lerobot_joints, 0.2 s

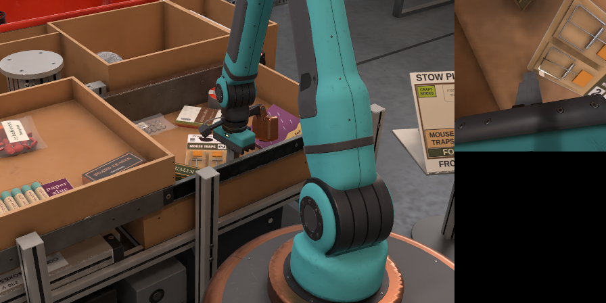R joints 15 25 137 0 18 71, 549 -128 17, 0 0 -100, 100 7 0, 0. Base. Camera -516 733 891, 67 -53 -52, -61 -80 3
{"j1.pos": 14.7, "j2.pos": 24.7, "j3.pos": 137.3, "j4.pos": 0.0, "j5.pos": 17.9, "j6.pos": 71.2, "grip.pos": 0, "forward.pos": 0.0, "left.pos": 0.0, "turn_left.pos": 0.0}

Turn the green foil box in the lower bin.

{"j1.pos": 13.0, "j2.pos": 25.2, "j3.pos": 136.2, "j4.pos": 0.4, "j5.pos": 18.5, "j6.pos": 72.7, "grip.pos": 0, "forward.pos": 0.0, "left.pos": 0.1, "turn_left.pos": 0.0}
